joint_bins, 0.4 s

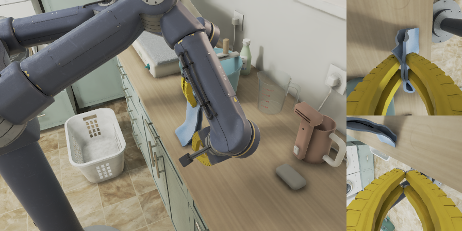R joints 114 2 128 105 39 108 58, 489 -395 135, 6 64 -77, -7 -76 -64, 0. L joints 96 -17 -98 51 141 -109 2, 588 -222 160, -11 2 -99, -98 17 11, 3. Camera 161 -880 740, 36 69 -63, 86 -51 -7

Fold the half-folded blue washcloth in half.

131 153 120 72 93 141 145 3 146 145 127 189 130 146 160 5
